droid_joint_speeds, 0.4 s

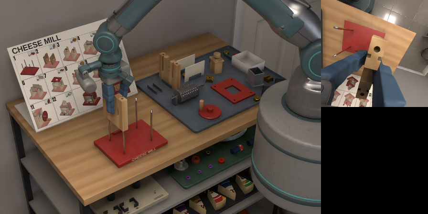R joints -48 46 93 0 40 43, 432 443 180, 0 0 -100, -7 100 0, 19. Torso joints 369. Base. Camera -759 1073 1165, 67 -46 -59, -56 -83 1

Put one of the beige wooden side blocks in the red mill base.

[0.00, 0.04, 0.00, 0.00, -0.04, 0.00, 0.89, 0.000, 0.000, 0.000, 0.000]
